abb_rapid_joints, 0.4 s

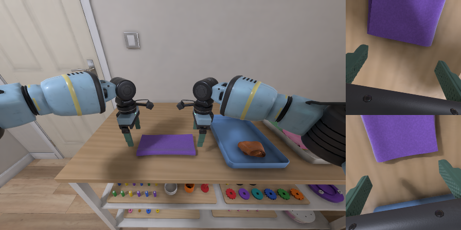R joints 133 19 -93 69 98 -91 -40, 634 -109 840, -1 3 -100, 100 0 -1, 100. L joints 142 25 -108 73 108 -83 -46, 634 168 841, -1 -3 -100, -100 1 1, 100. Torso joints 263. Base. Head 0 32. Camera 252 0 1184, 84 0 -54, 0 -100 0
T_ROB_R: MoveAbsJ [133.0,18.7,-93.3,68.8,97.8,-90.6,-39.7], vmax, fine, tool0;
T_ROB_R: g_MoveTo 100.2;
T_ROB_L: MoveAbsJ [141.7,25.1,-108.3,72.7,108.5,-82.8,-46.2], vmax, fine, tool0;
T_ROB_L: g_MoveTo 100.3;
Set_torso [263.4];
Set_base [0.0,0.0,0.0];
Set_head [0.0,32.1];

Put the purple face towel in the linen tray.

T_ROB_R: MoveAbsJ [132.6,18.0,-93.4,67.2,97.8,-90.6,-40.7], vmax, fine, tool0;
T_ROB_L: MoveAbsJ [141.1,24.4,-108.3,71.1,108.6,-82.9,-47.1], vmax, fine, tool0;
Set_base [-58.4,0.0,-0.1];
